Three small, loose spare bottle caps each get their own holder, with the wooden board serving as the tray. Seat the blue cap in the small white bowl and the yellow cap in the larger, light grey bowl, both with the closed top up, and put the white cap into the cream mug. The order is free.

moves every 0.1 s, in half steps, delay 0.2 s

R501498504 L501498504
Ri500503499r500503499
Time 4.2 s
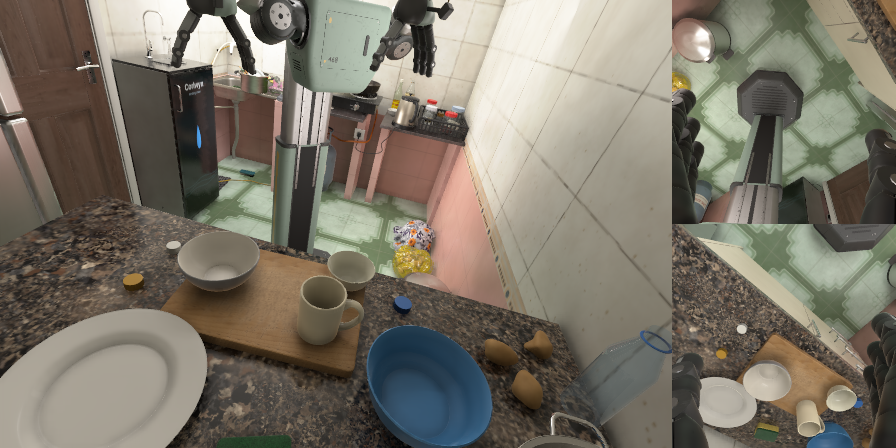C532 R440528442500600500586500551126t500425645i523574647m500574647r477574647e401445507 L542517460500600500414500449127t500576645i523426647m500426647r477426647e566438537

Ri500511495r500511495
Ri500517491r500517491
Ri500520489r500520489
hold
Ri500513491r500513491
Ri500507494r500507494
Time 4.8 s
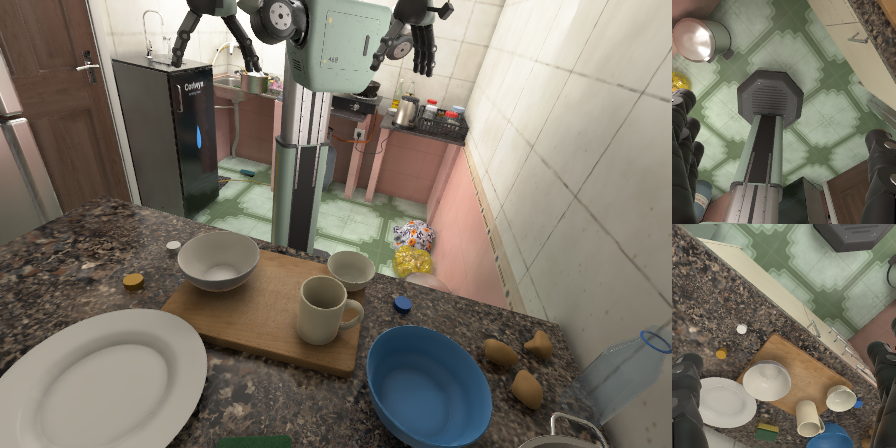C532 R440528442500600500586500551126t500425645i523589640m500574647r477589640e401445507 L542517460500600500414500449127t500576645i523426647m500426647r477426647e566438537

hold
Ri500504496r500504496
R499504499t500504500m500496500
R496516493499500499500t500507500m500493500
R489538480497498497500t500510500m500490500
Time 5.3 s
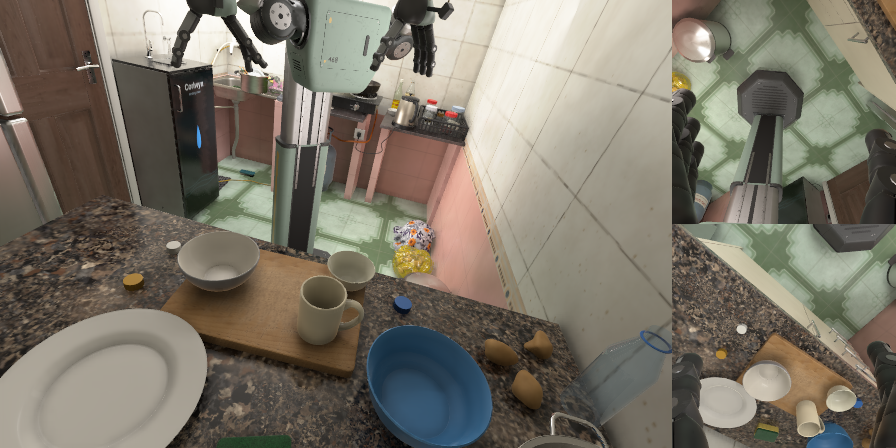C532 R440528442500600500586500551126t500424645i523599632m500574647r477599632e401445507 L542517460500600500414500449127t500576645i523426647m500426647r477426647e566438537

R484558466493496496500t500511500m500490500
R480574456492496494500t500510500m500489500
R477584453490496493500t500508500m500489500
R477586453489494494500t500506499m500489499
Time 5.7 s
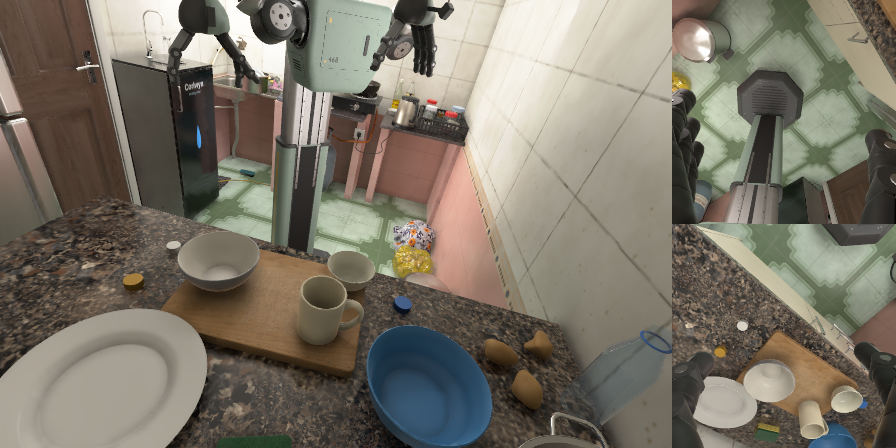C532 R438536437502600498585499553112t500434645i523599633m500563647r477599633e398449503 L542517460500600500414500449127t500576645i523426647m500426647r477426647e566438537

R478584454487494493500t500506499m500489499
R480584453487494493500t500506500m500489500
R481582454486492491500t500507500m500489500
R478586454486492491500t500508500m500488500
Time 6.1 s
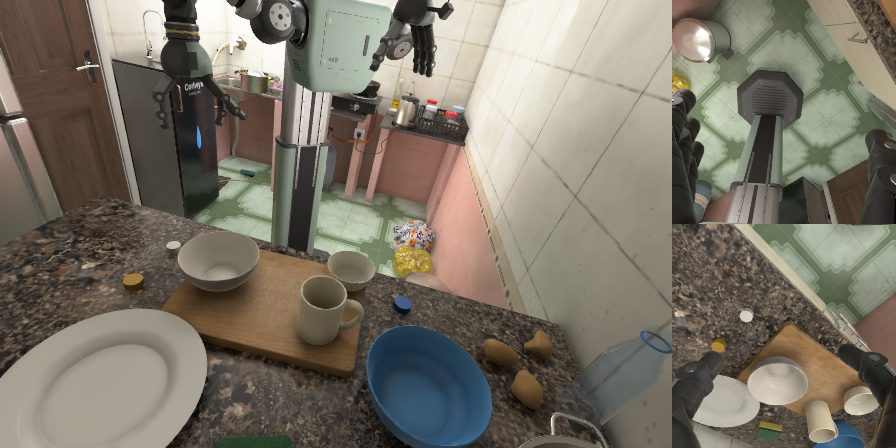C532 R432557425509599491583498556089t500443645i523599633m500549646r477599633e391461495 L542517459500600500414500449127t500576645i523426647m500426647r477426647e566438537

R478586454486494491500t500509500m500488500e485552473
R481586454487494493500t500509500m500494500
R482588456486494494500t500509500m500495500
R484590457486494494500t500509500m500496500
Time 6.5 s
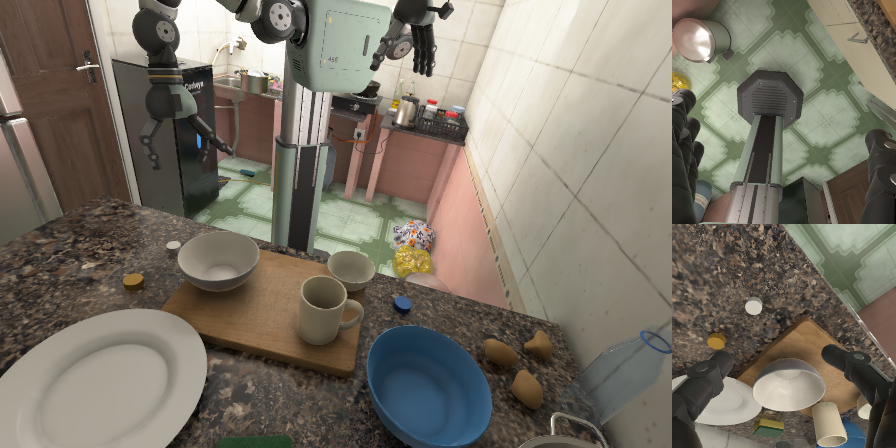C532 R428576414516597483579498561068t500451645i523599633m500536646r477599633e387472489 L542517459500600500414500449127t500576645i523426647m500426647r477426647e567438537

R485588459487494493500t500509500
R488580464489496494500t500510500
R492570472490498496500t500503499i500504497m500494499r500504497
R499554482t500513497i500502499m500478494r500502499
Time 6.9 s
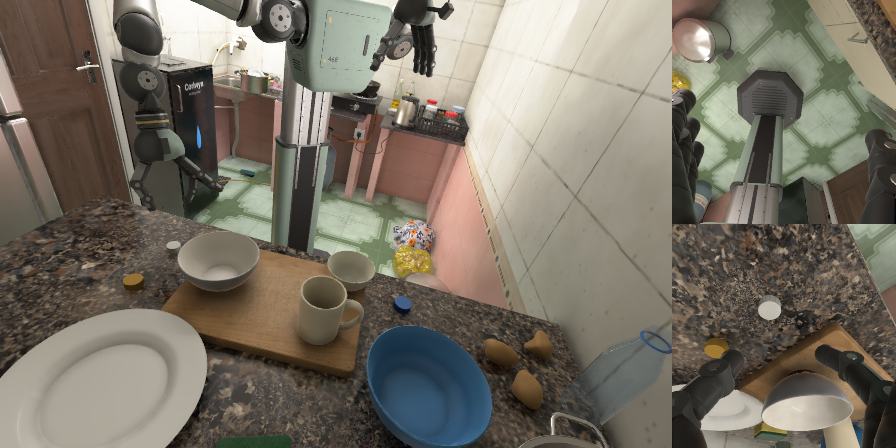C532 R424596404522595476576499564054t500460645i523599633m500532647r477599633e385486483 L542517459500600500414500449127t500576645i523426647m500426647r477426647e567437537

R500534492496498499500t500502500i500504497m500500501r500504497
R501516499t500502500m500502501
Rt500499501m500512503
hold
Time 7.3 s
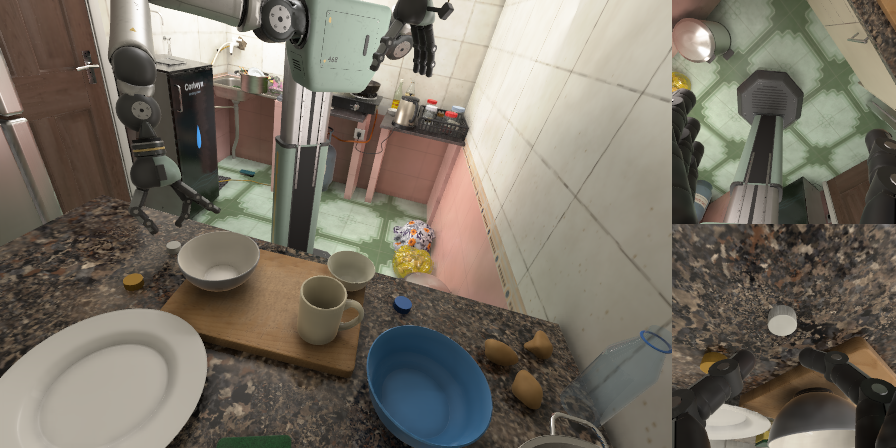C532 R424607400524593473576500566036t500468644i523601631m500522645r477601631e385497480 L542517459500600500414500449127t500576645i523426647m500426647r477426647e567437538

hold
hold
hold
hold
R501494504
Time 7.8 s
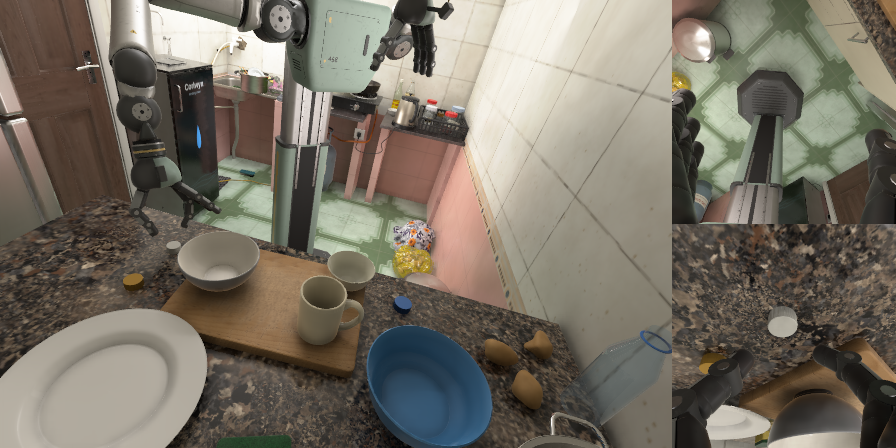C532 R424607400524593473576500566046t500467645i523603629m500531647r477603629e385498479 L542517459500600500414500449127t500576645i523426647m500426647r477426647e567437537

hold
hold
hold
R501506501t500502500m500498500
R501516501t500501500
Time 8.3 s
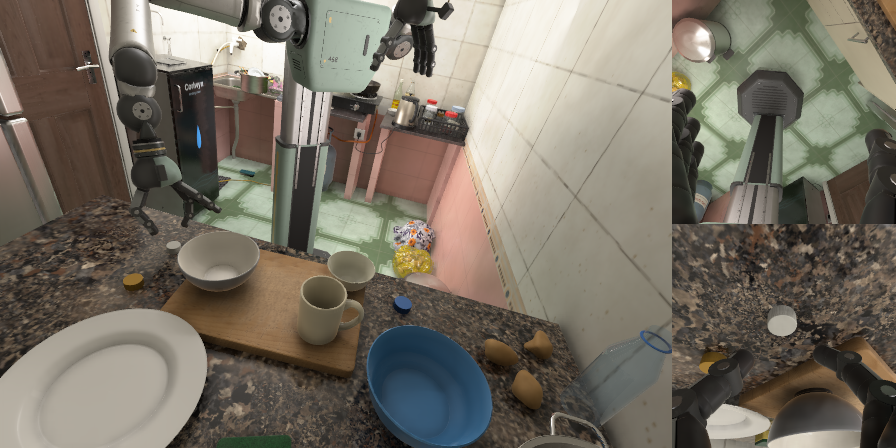C532 R424607400524593473576500566046t500467645i523603629m500531647r477603629e385497480 L542517459500600500414500449127t500576645i523426647m500426647r477426647e567437537

R503526500t500503500i500497502m500495499r500497502
R503532497t500501500i500500499m500498500r500500499
R503536497i500501499r500501499
R503532500t500503499i500499501m500496499r500499501
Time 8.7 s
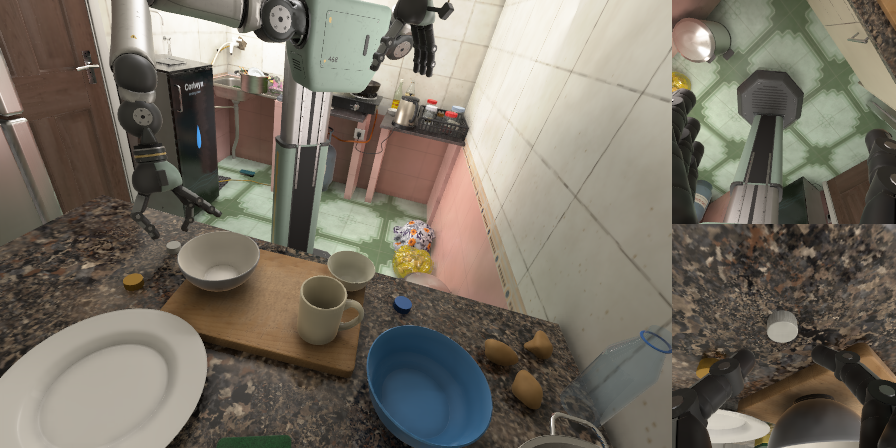C532 R424609400524593473575500566044t500468645i523602629m500529647r477603629e385501479 L542517460500600500414500449127t500576645i523426647m500426647r477426647e567437537

R503522503t500501500i500501499m500499500r500501499
R501512501t500502500i500500501m500498500r500500501
R501504501t500502500i500498502m500497500r500498502
Rt500500501i500501499m500500501r500501499
